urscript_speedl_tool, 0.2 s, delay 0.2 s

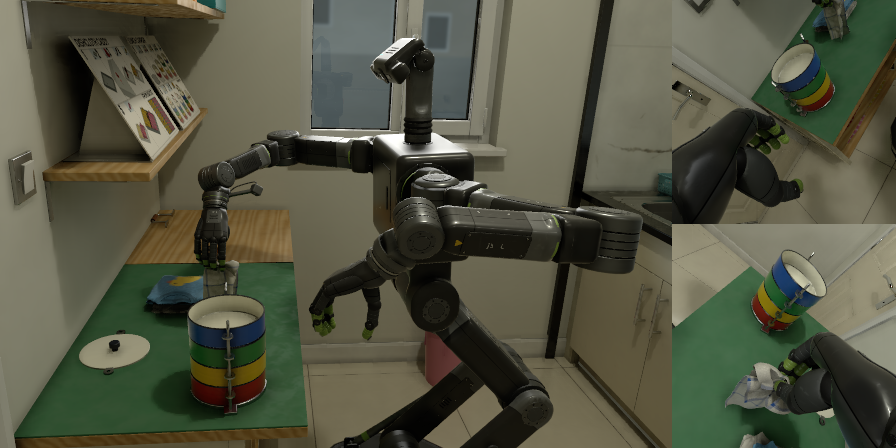R -268 541 1311, 0 100 0, 8 1 -100, 0, tips 16 45 122, 21 57 125, 4 53 124, -12 50 121, -28 52 109. L 34 455 850, -1 100 0, 92 1 -38, 50, tips 15 -15 125, 21 -79 126, 4 -80 125, -13 -79 122, -27 -82 109. Base. Camera 700, 1 31 95, 100 -3 0

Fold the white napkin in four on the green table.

speedl(in_tool([0.000, 0.000, 0.000, 0.00, 0.00, 0.00]), a=5) # right
rq_move(253) # right
set_thumb([0.000, 0.000, 0.000]) # right
set_index([0.000, 0.000, 0.000]) # right
set_middle([0.000, 0.000, 0.000]) # right
set_ring([0.000, 0.000, 0.000]) # right
set_little([0.000, 0.000, 0.000]) # right
speedl(in_tool([0.000, 0.000, 0.000, 0.00, 0.00, 0.00]), a=5) # left
rq_move(122) # left
set_thumb([0.000, 0.000, 0.000]) # left
set_index([0.000, 0.000, 0.000]) # left
set_middle([0.000, 0.000, 0.000]) # left
set_ring([0.000, 0.000, 0.000]) # left
set_little([0.000, 0.000, 0.000]) # left
set_base([0.000, 0.000, 0.00])
